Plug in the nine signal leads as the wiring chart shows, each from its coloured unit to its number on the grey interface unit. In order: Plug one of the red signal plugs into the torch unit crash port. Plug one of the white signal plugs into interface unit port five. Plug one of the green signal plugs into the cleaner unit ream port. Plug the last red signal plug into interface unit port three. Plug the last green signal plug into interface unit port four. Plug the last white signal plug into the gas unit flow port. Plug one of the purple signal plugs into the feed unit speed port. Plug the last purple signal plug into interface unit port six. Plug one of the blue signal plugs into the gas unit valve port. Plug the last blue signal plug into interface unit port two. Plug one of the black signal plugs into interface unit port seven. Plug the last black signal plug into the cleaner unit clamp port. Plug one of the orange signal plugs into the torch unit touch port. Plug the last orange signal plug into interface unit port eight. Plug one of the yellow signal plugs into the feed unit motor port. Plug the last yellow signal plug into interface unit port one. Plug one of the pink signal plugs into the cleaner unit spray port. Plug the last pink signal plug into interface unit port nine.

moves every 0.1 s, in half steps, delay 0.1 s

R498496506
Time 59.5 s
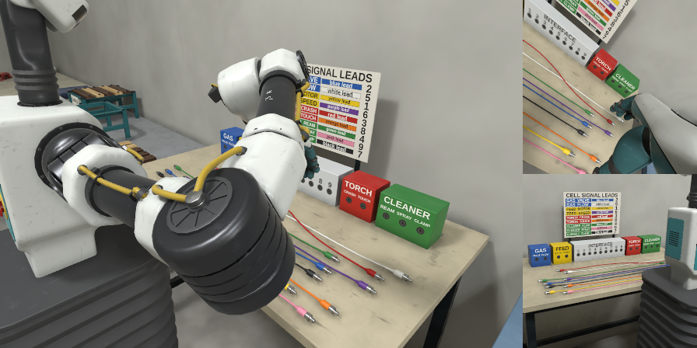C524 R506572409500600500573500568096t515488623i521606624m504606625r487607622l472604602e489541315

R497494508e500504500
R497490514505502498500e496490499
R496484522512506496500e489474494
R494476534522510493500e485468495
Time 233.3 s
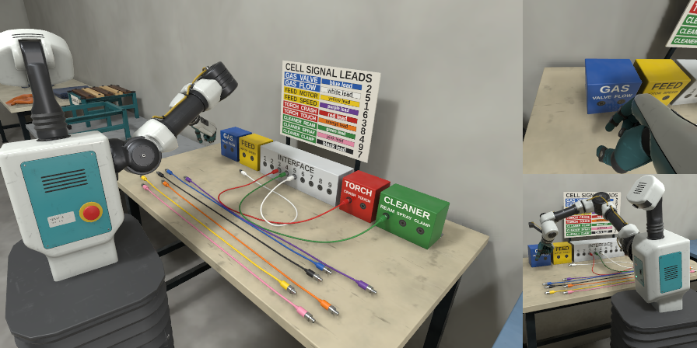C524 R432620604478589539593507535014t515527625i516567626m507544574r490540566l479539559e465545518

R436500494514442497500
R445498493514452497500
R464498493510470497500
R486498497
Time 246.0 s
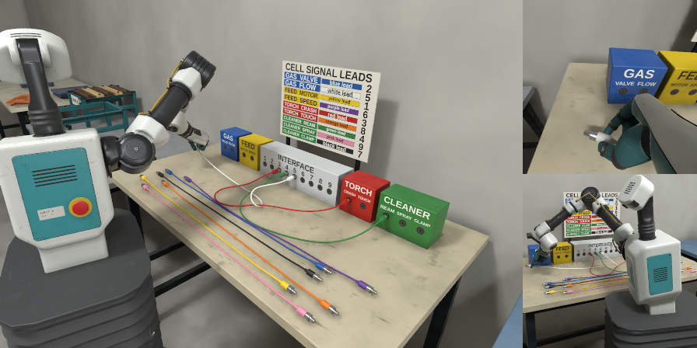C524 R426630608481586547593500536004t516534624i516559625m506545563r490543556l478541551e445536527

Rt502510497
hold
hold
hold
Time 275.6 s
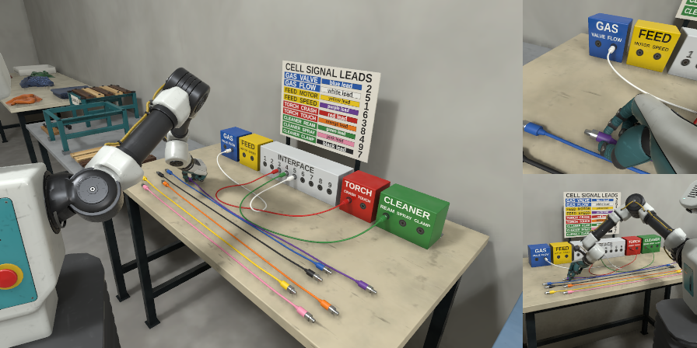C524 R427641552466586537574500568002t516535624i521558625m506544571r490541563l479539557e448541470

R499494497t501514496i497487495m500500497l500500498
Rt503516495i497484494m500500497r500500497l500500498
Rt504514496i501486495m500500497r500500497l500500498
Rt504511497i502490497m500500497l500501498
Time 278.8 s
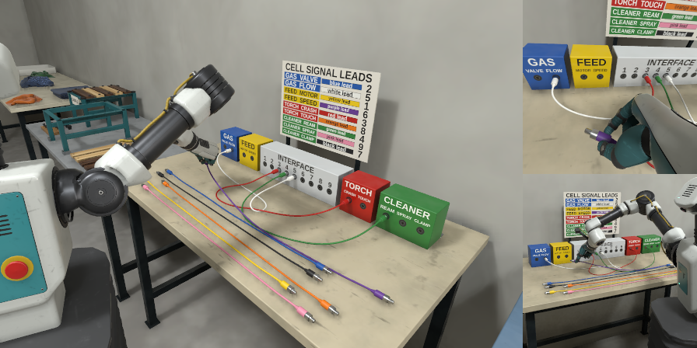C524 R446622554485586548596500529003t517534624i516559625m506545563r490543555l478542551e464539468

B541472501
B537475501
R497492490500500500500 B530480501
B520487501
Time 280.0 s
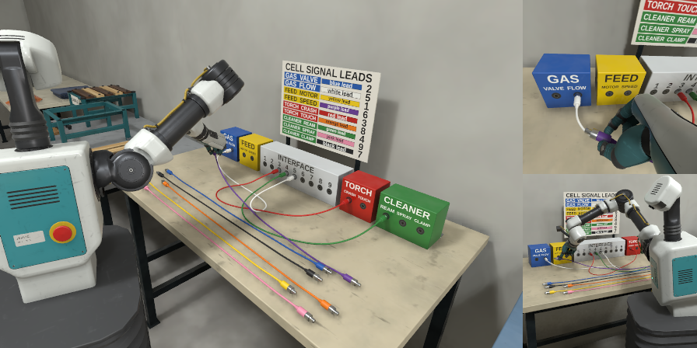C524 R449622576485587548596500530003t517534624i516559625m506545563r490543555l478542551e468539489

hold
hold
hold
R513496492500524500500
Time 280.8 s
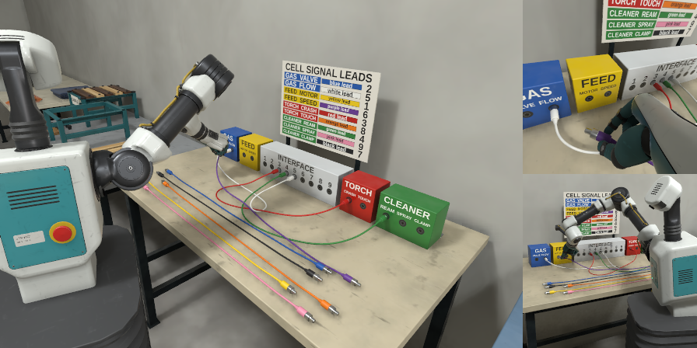C524 R457623573505586550599500490003t517534624i516559625m506545563r490543555l478542551e458535495

R543498486500574500500t501518494i503483494
R544498484500574500500t502520492i504480492
R545500489500570500500t502522491i504478490
R543516499500554500500t503523491i503477490
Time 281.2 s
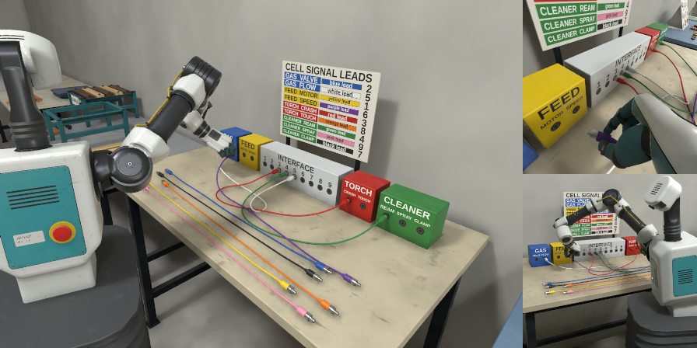C524 R467623571529586541581501442002t515536624i520559626m506545563r490543555l478542551e451539503

R543530509500538500500i500476489
R537534520500518500500t506522491
R532526524
R518512515t507519493i500480492
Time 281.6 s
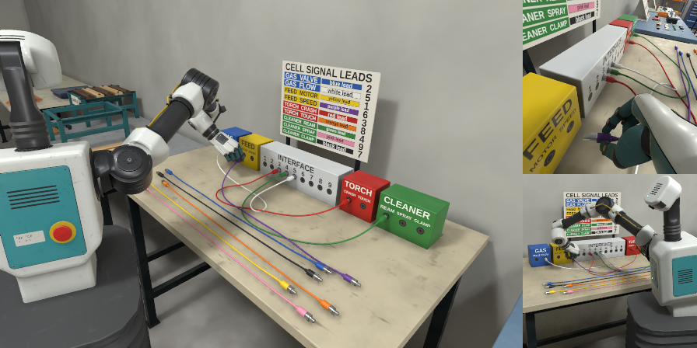C524 R475630574535587535570501428001t514536624i520558626m506545563r490543555l478542551e448548509

Rt506512496i497487495
Rt506510497i497489496
R499496497501500498500t506510497i498489496
Rt504511497i501490497
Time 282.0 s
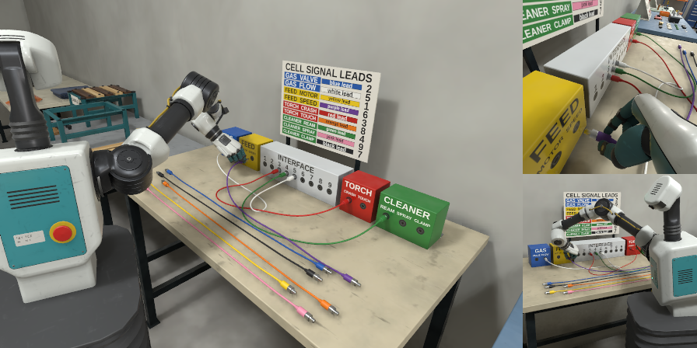C524 R476630575536586536570501429003t518534624i516559625m506545563r490543555l478542551e448549510

Rt501511497i501491497
hold
R499496497500498500500
R504496499500490500500
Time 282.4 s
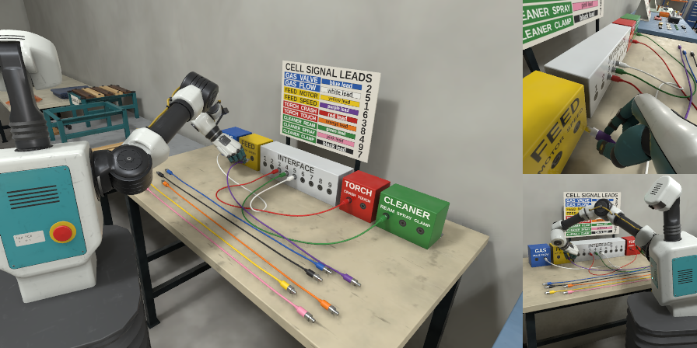C524 R476631575536586536570500429003t518535624i516560626m506545563r490543555l478542551e448549510

R511496504500482500500
R509496503499484502500
hold
Rt500510496i502489496
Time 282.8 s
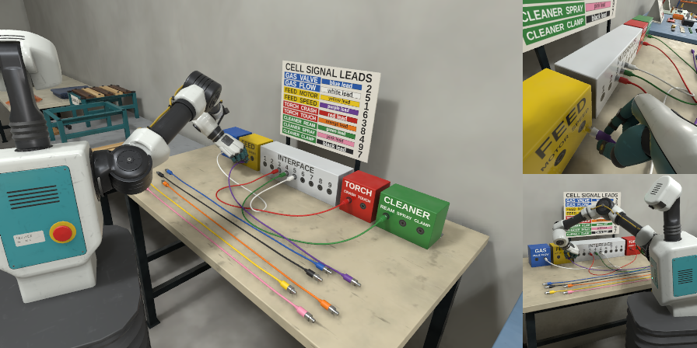C524 R478631576531587538577501436003t518535624i516560626m506545563r490543555l478542551e451548508

hold
hold
hold
Rt499511497
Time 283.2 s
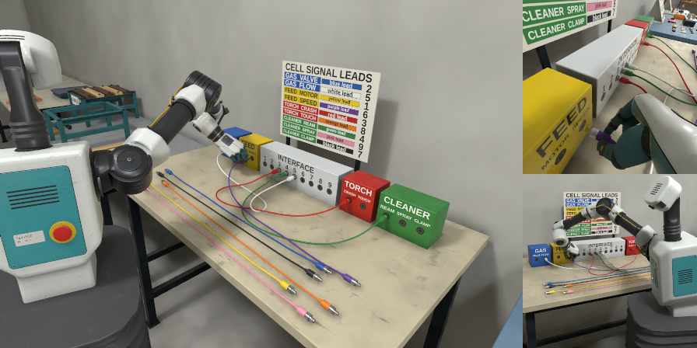C524 R477631576532587538577500436003t518534624i516559625m506545563r490543555l478542551e451548508

R501494496
hold
R499496496
hold
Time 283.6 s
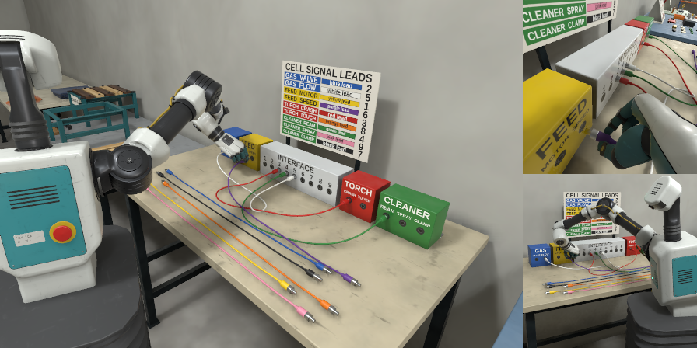C524 R478631576532587538577500436003t516534624i516559625m506545563r490543555l478542551e451548508

hold
hold
R500494500501512498500
R501494503501520498500
R503496503500516500500
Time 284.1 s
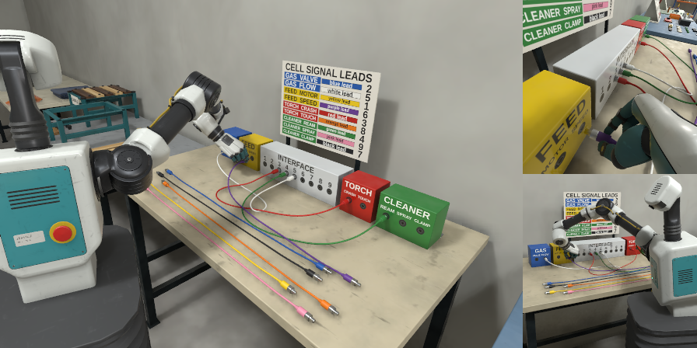C524 R478630577535586536572500431003t516534624i516559625m506545563r490543555l478542551e449550510

R504498501
R504496499
R502496501
R502496501
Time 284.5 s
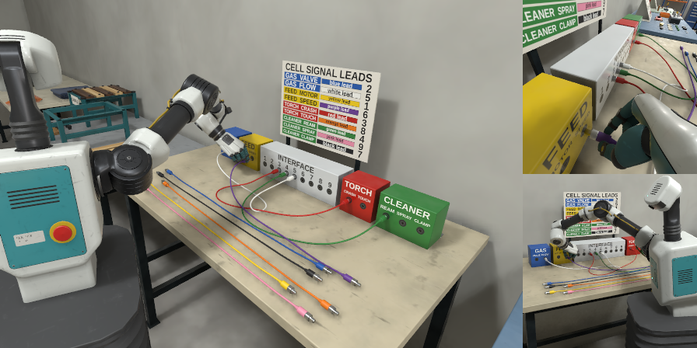C524 R479631577536587535570500429003t516534624i516559625m506545563r490543555l478542551e448551511

R502496501
R502496501
R502496501
hold
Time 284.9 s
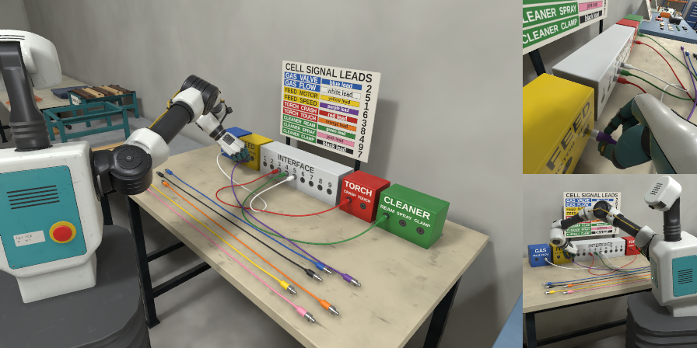C524 R480631578536587535570500428003t516534624i516559625m506545563r490543555l478542551e448552511

hold
hold
R497494503501508498500t502515495i502486495
R495494509503512499500t502516495i502485495
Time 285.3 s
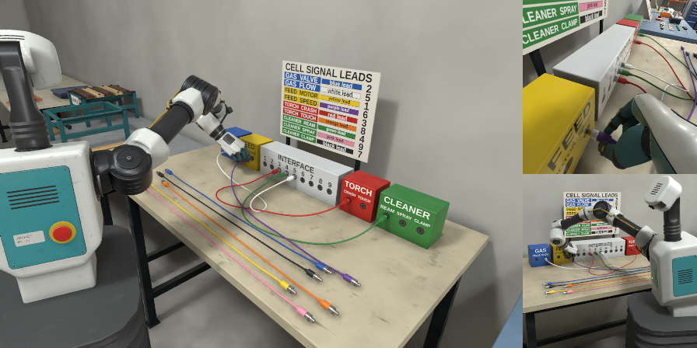C524 R480631578536587534569500427003t516534624i516559625m506545563r490543555l478542551e447552512

R498496506t503519493i503482493
R504498499500500500500t503522491i504478491
R510500495500494500500t503525489i505474488
R512502496t504527488i506471486
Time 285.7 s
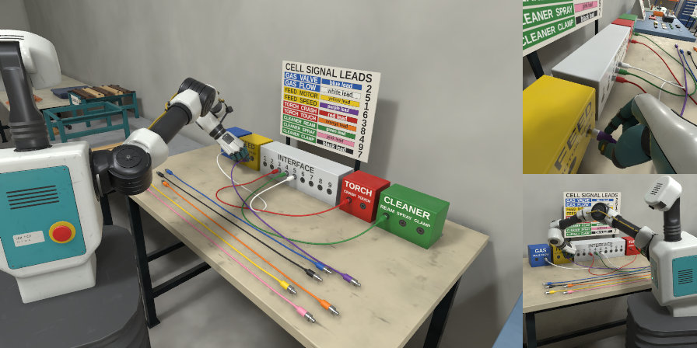C524 R480631579537586534567500426002t516536624i516560625m506545563r490543555l478542551e446553512

R508500501500504500500t504530486i506468484
R502496507500512500500t505531485i507467483
R498496510500516500500
R498496510502516501500
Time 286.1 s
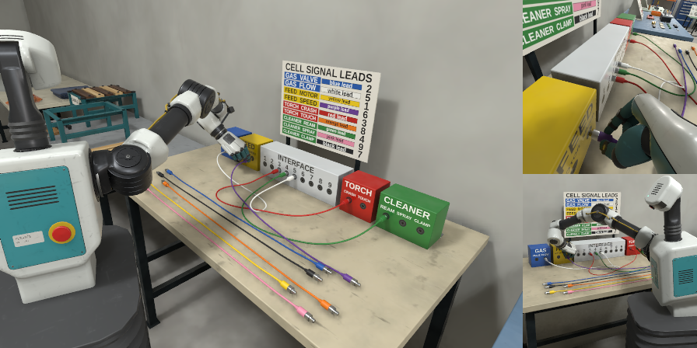C524 R480631580539587531563500422000t515537623i516559625m506545563r490543555l478542551e445556514

R504494508503506499500
R508494503503496499500
R508494501
R506496502500496500500
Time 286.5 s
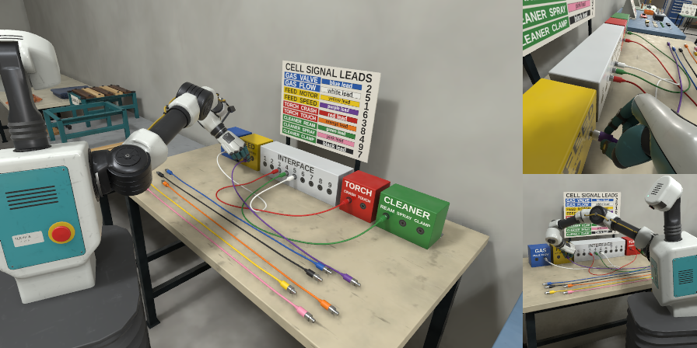C524 R480630580540586531561500421000t514537623i516560626m506545563r490543555l478542551e444557514

hold
hold
hold
R509494499503494499500t508530485i507466482
R514494497503490499500
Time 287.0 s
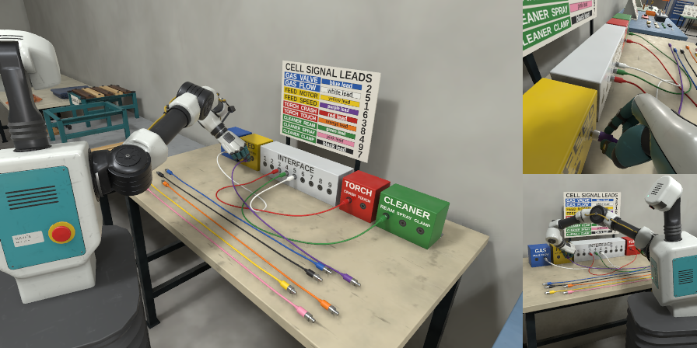C524 R480630580539587531562500421000t514537623i516560626m506545563r490543555l478542551e445556514

R513496500502496501500
R506498506502506501500
R502500511501512498500
R502502513501510498500
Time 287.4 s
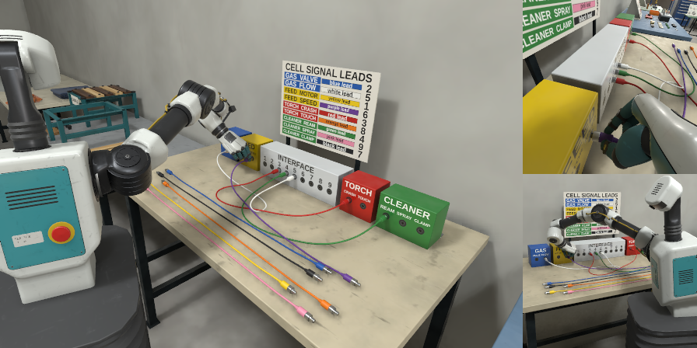C524 R481630580539587531562500422000t513537623i516560625m506545563r490543555l478542551e444557515

R504502506501502498500
R509500499503492499500
R512500496502488501500
R512500496502488501500
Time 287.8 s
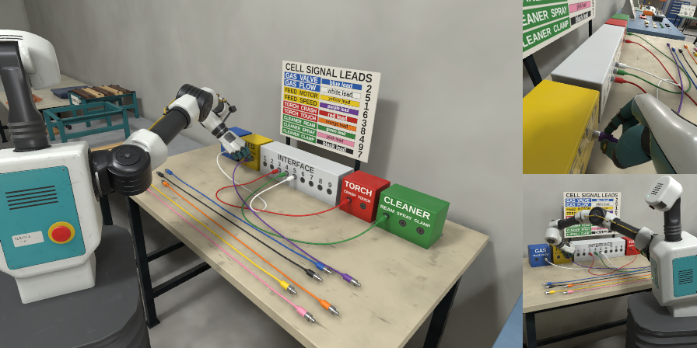C524 R482630581540586531562500422000t514537623i516560625m506545563r490543555l478542551e445557514

R508500501500498500500
R505500504501506498500t509530485i507467482
R502500505
hold
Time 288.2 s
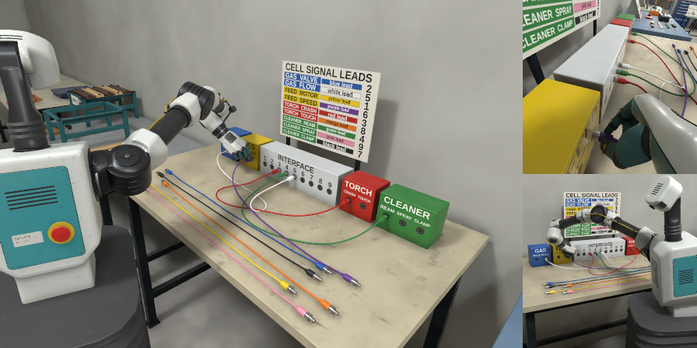C524 R482630581539587531562500422000t514537623i516559625m506545563r490543555l478542551e445557514

hold
R502500501t507523490i505474488
R499500497t503508497i502491497
Rt500499500i500501500
R499498497t499497500i499503500
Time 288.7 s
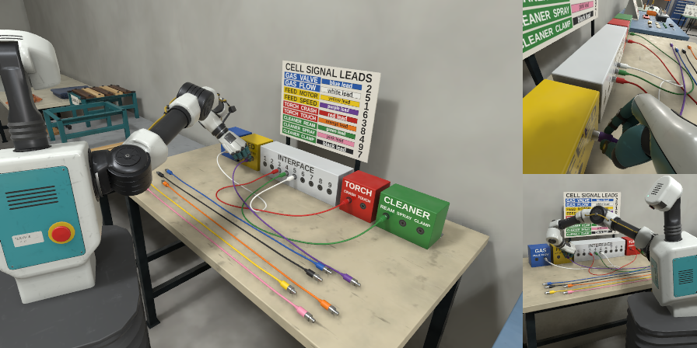C524 R481631580540586531562500422002t514537623i516561626m506545563r490543555l478542551e445557514

R498482495t500495500i499504500
R495464490t501491500i500506499m500498503r500498504l501498503
R486448480500498500500t501492501m500499504l501497504
R477444470500496500500t501495501i500502500m500499508r500498507l500499504
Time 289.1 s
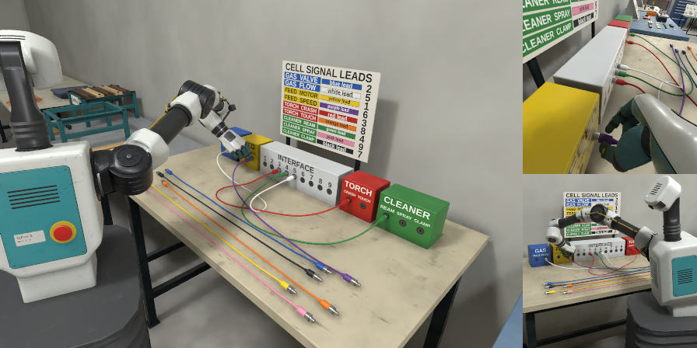C524 R481627580540586532562500422011t514530623i515566625m506544564r490542557l478541552e446552512

R471436462500492500500l501498503
R477430458500492500500m500500502r500500502l501498503
R503418463502504501500m500500502r500500502l501499503
R532414471502518501500m500500502r500500502l500500502
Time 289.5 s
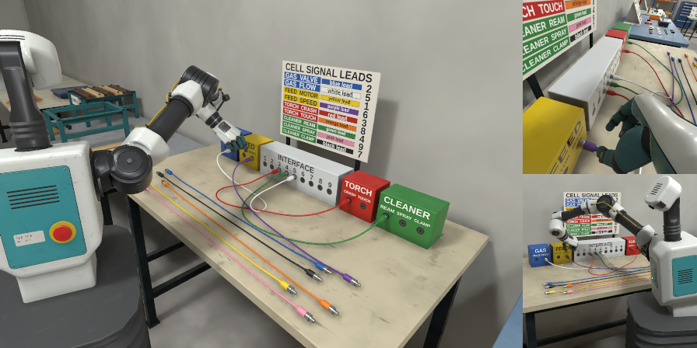C524 R476614573538586534566500425014t515527624i515567626m506544570r490541563l479538557e451541504

R542430477502522501500m500499503
R537452481500518500500m500500502r500500502l500500501
R520474486500510500500m500500502l500500501
Rr500499501
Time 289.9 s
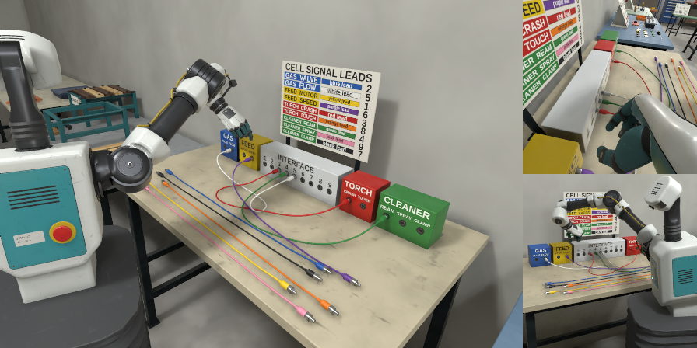C524 R484601569541586530556502417014t515527624i515567626m506543573r490541565l479539559e455539501

R499496496
hold
hold
B501500498
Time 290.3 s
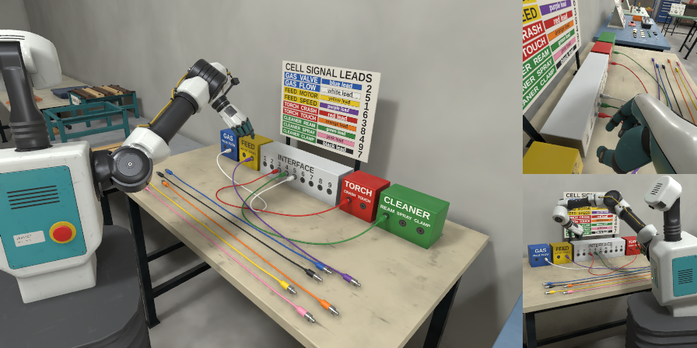C524 R484601569541586529555502417014t515527624i515567626m506543574r490540566l478539559e455539500

B503502490
B505504480
B508506469
B511508459
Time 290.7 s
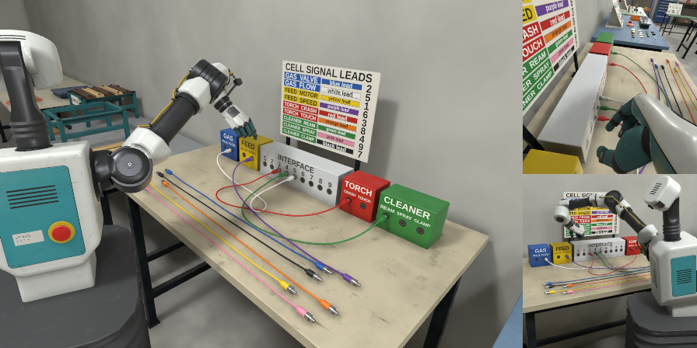C524 R489601565543586528552502415014t515527624i515567626m506543574r490540566l478539559e457539498

B513510449
B516512440
B518513434
B519514427
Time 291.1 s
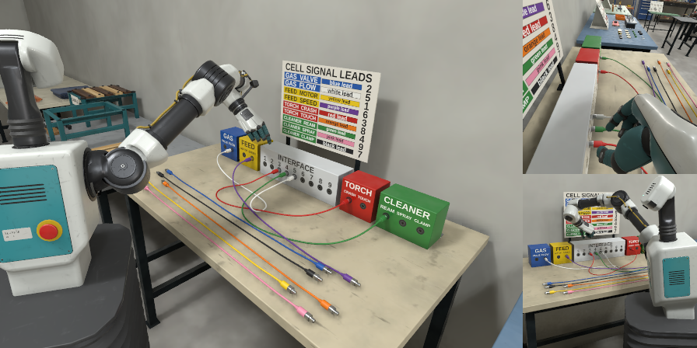C524 R505601551546586521538502408014t515527624i515567626m506543574r490540566l478539559e464539488

B520514422
B522515418
B523515417
B522515418
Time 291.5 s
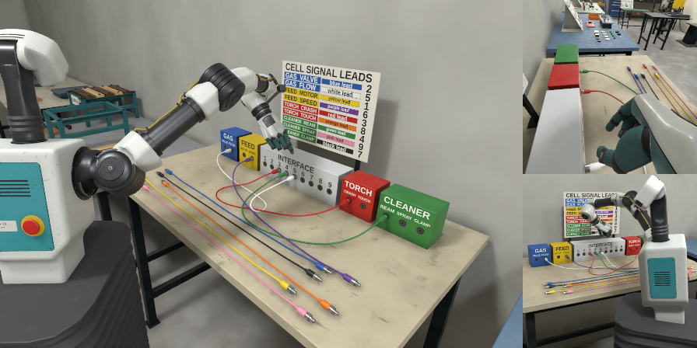C524 R525601524550586510516502401014t515527624i515567626m506543574r490540566l478539559e471539473

B521515419
B520515423
B520514425
B518513432
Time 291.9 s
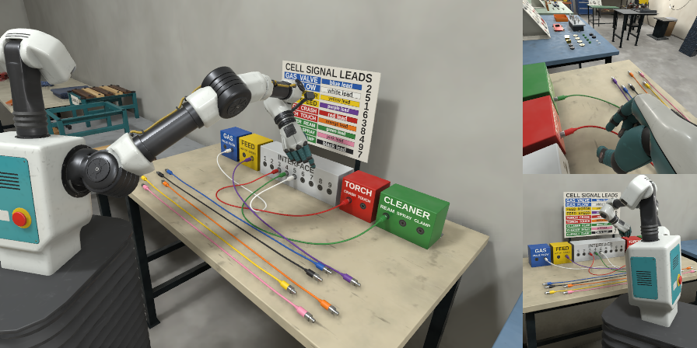C524 R539601494551586498493502400014t515527624i515567626m506543574r490540566l478539559e474539456

B516511440
B514510447
B512508456
B509507467
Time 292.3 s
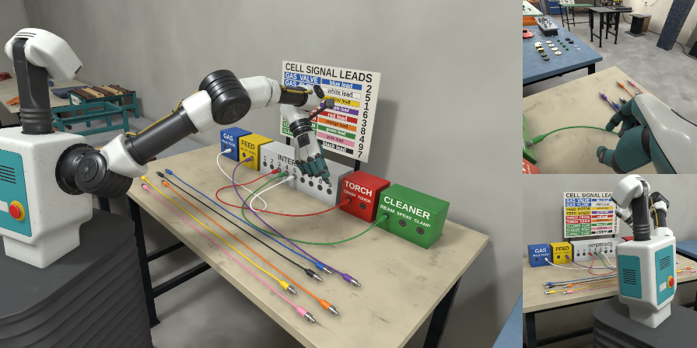C524 R544601471550586489476502403014t515527624i515567626m506543574r490540566l478539559e474539445

B506505478
B502502489
hold
hold
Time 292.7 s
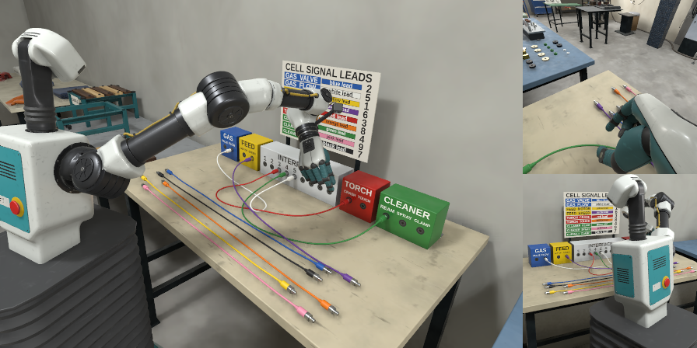C524 R545601463549586487471502404014t515527624i515567626m506543574r490540566l478539559e473539442

hold
hold
hold
hold
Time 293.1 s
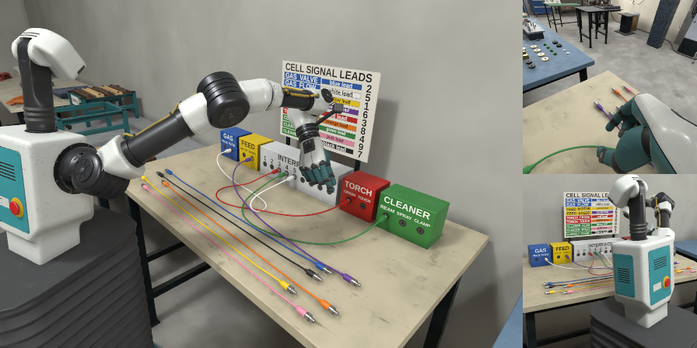C524 R545601463549586487471502404014t515527624i515567626m506543574r490540566l478539559e473539442

hold
R502484471500514500500
R506478443500530500500
R508504414500544500500
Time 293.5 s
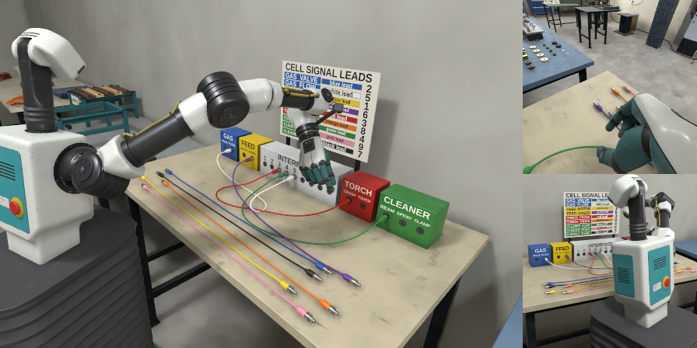C524 R545600459548586483465502406014t515527624i515567626m506543574r490540566l478539559e474541440

R506542400500550500500
R503576403497548501500
R497590420497540501500
R491582448497526501500
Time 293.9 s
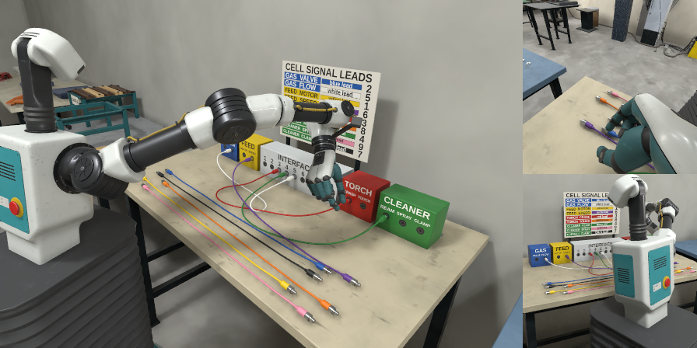C524 R546610440539586469437501423014t515527624i515567626m506543574r490540566l478539559e480552435

R492560469500516500500
R492532487
R494508494
hold
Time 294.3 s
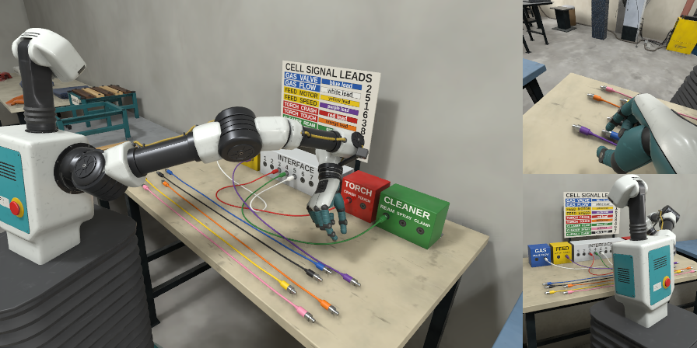C524 R546622434536586464429500430014t515527624i515567626m506543574r490540566l478539559e482557434

hold
hold
R504512478500502500500t500503499i500496499
R511530453500506500500t501510498i501489497m500501498r500501498l501501499
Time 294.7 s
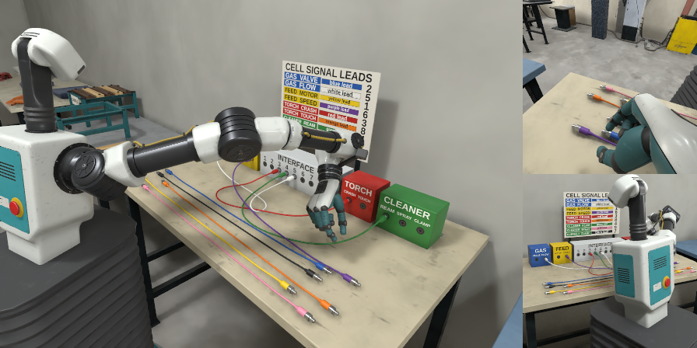C524 R546622434536587465429500429014t515527624i515567626m506543574r490540566l478539559e482557433

R516544433500508500500t500504499i500495499m500501500r500501500l501500500
R516546431500508500500t501510497i501490497m500500498r500500498l500501499
R511544447501506498500t499495501i499506501m500500502r500500501l500500501
R507544464501504498500i499506502
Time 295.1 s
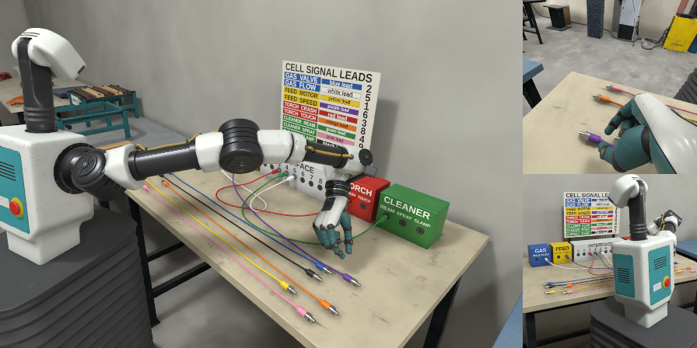C524 R549631421533587463425500433000t516535622i516557623m507544573r490540565l479539558e484565429

R502538484t499493502r500500502
R498530495
R496520501500500500500
R496516501
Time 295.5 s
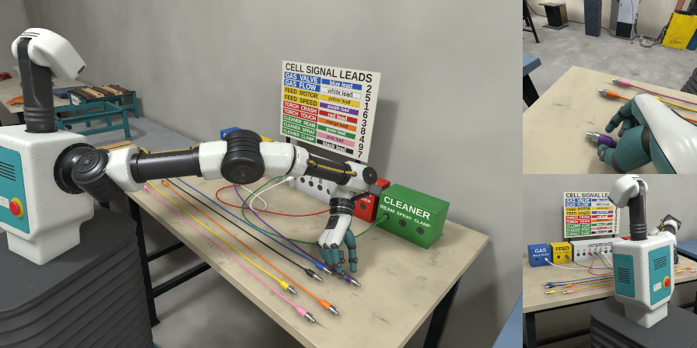C524 R550639418533586462425501434011t515528624i515565626m507544575r490540566l479539559e485569431

R494508500
hold
R494500498
hold
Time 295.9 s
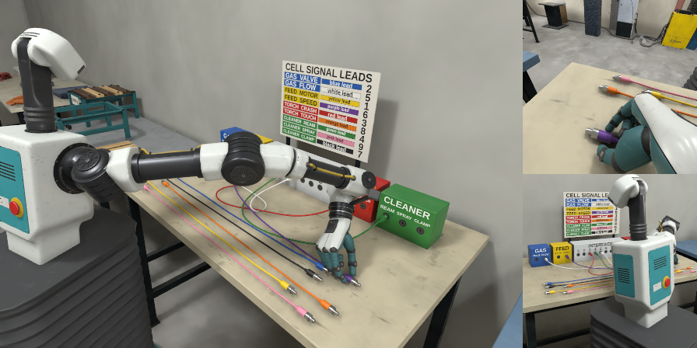C524 R550641419533586462425501434012t515528624i515565626m507544575r490540566l479539559e485570432

Rt500501501
Rt500504501i500494500
hold
Rt500506500i501494500
Rt499507499i501493499
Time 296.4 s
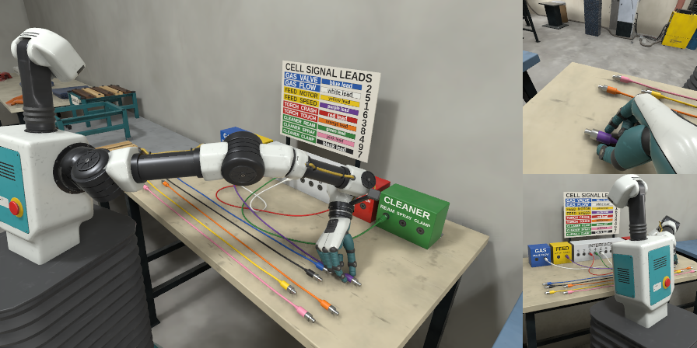C524 R550641419534586463425501434007t516530625i515560626m507544575r490540566l479539559e485570432

Rt499507499i501495500
Rt499507498i501493498m500500499r500500499
R495500496t500516494i502485494m500500497r500500497l500500498
Rt501525490i504478489
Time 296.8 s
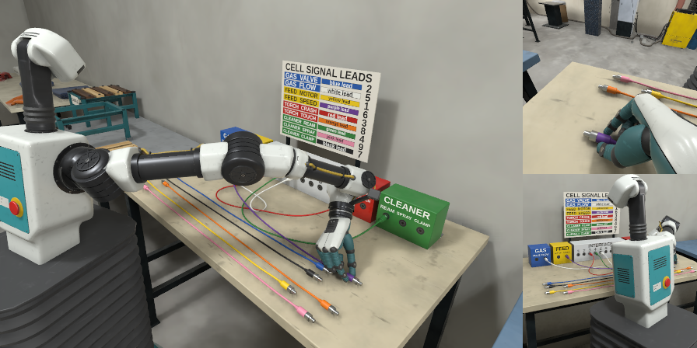C524 R550641419534586463425501434004t516532625i516558626m507544574r490540566l479539559e485570432

Rt501527489i504477489m500500497r500500497l501500497
R494496498t501526490m500500497r500500497
R494496498m500500497l501501497
Rm500500497r500500497
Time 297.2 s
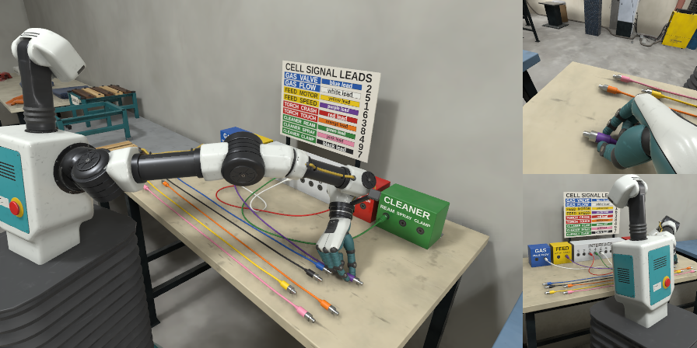C524 R551641419533587463425501434003t516533624i519557625m507544570r490540562l479539556e485570432

Rt502525490m500500497r500500497l500500498
R494494500m500500497l500500498
Rt503525490m500500497r500501497l500500498
Rt503522492i500480491m500500497l500501498
